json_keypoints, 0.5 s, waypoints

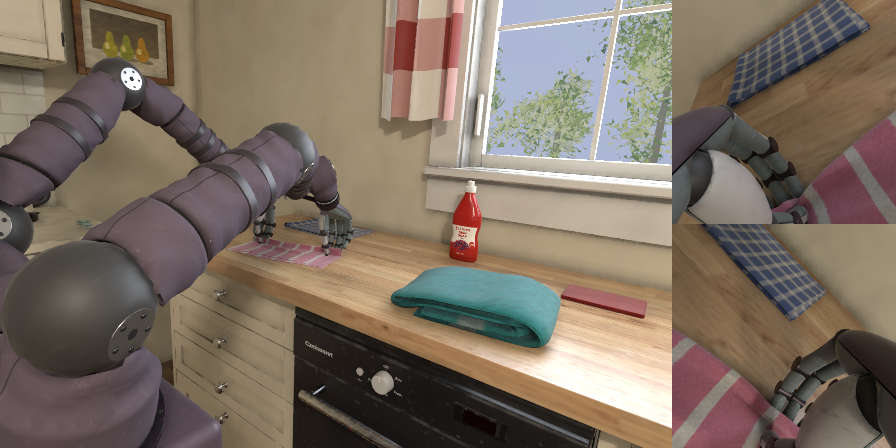R 780 142 15, 0 0 -100, 96 27 0, 11, tips 15 28 139, 21 54 140, 4 54 140, -13 50 136, -28 55 121. L 727 361 16, 0 0 -100, -96 -26 0, 6, tips 14 -29 140, 21 -49 141, 4 -50 141, -13 -50 136, -28 -55 121. Camera -65 -566 326, 76 62 -21, 64 -77 4
{"right": {"points": [780.1, 142.4, 135.1, 765.1, 138.2, 15.1, 795.2, 146.6, 15.1], "thumb": [14.9, 27.8, 139.4], "index": [21.2, 54.4, 140.4], "middle": [4.0, 53.7, 140.3], "ring": [-12.9, 49.6, 136.3], "little": [-27.5, 54.7, 120.9]}, "left": {"points": [726.6, 361.8, 135.8, 714.2, 358.0, 15.8, 739.2, 364.8, 15.8], "thumb": [14.5, -28.6, 140.0], "index": [21.1, -49.1, 141.3], "middle": [3.8, -50.0, 140.9], "ring": [-12.9, -50.2, 136.3], "little": [-27.5, -54.8, 120.9]}}

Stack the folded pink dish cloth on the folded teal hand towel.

{"right": {"points": [780.9, 142.2, 130.4, 769.8, 138.9, 10.4, 792.2, 145.1, 10.4], "thumb": [14.9, 26.8, 139.4], "index": [21.3, 44.8, 140.6], "middle": [4.0, 44.0, 140.4], "ring": [-13.0, 41.7, 136.3], "little": [-27.6, 44.8, 121.0]}, "left": {"points": [727.6, 362.2, 133.0, 718.1, 359.3, 13.0, 737.4, 364.6, 13.1], "thumb": [15.5, -41.4, 137.0], "index": [20.7, -39.3, 138.8], "middle": [3.7, -43.2, 139.7], "ring": [-12.9, -42.5, 136.3], "little": [-27.6, -44.8, 121.0]}}
